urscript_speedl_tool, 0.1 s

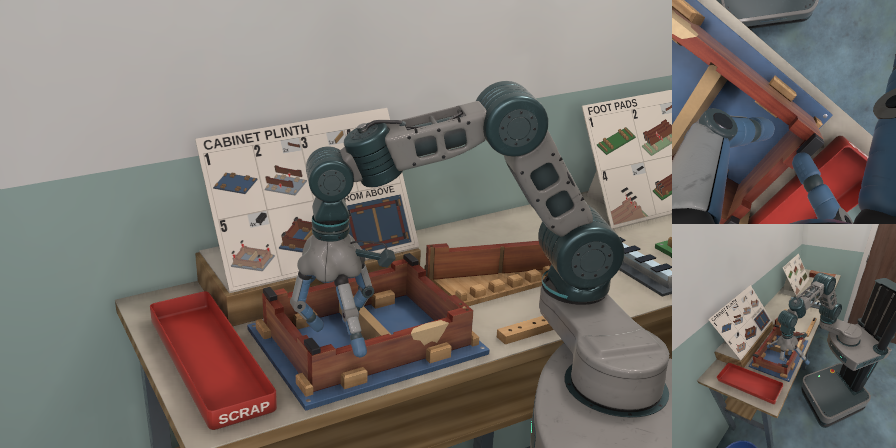R -10 762 1205, 1 100 0, -94 1 -34, 34, tips 0 -27 157, 124 0 138, 0 26 157, -124 0 138. Base. Camera 885, 0 44 90, 100 1 0

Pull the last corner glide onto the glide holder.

speedl(in_tool([-0.001, 0.098, 0.005, -0.01, -0.01, -0.25]), a=5)
rq_move(202)
set_thumb([0.000, 0.000, 0.000])
set_index([0.000, 0.000, 0.000])
set_middle([0.000, 0.000, 0.000])
set_ring([0.000, 0.000, 0.000])
set_base([0.000, 0.000, 0.00])
